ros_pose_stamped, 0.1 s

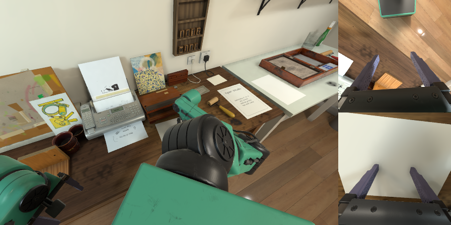R 136 -534 13, 0 0 -100, 76 65 0, 80. L 386 -54 158, 0 0 -100, 0 100 0, 80. Camera 77 -75 648, 22 -64 -74, -94 -33 0
right_pose: {position: {x: 0.1355, y: -0.5343, z: 0.0129}, orientation: {x: 0.421, y: 0.907, z: 0.000, w: 0.000}}
right_gripper: {position: 0.0800}
left_pose: {position: {x: 0.3861, y: -0.0536, z: 0.1580}, orientation: {x: 0.000, y: -1.000, z: 0.000, w: 0.001}}
left_gripper: {position: 0.0800}

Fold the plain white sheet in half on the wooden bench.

right_pose: {position: {x: 0.1361, y: -0.5343, z: 0.0128}, orientation: {x: 0.421, y: 0.907, z: 0.002, w: -0.001}}
left_pose: {position: {x: 0.3865, y: -0.0546, z: 0.1576}, orientation: {x: 0.000, y: -1.000, z: 0.000, w: 0.000}}
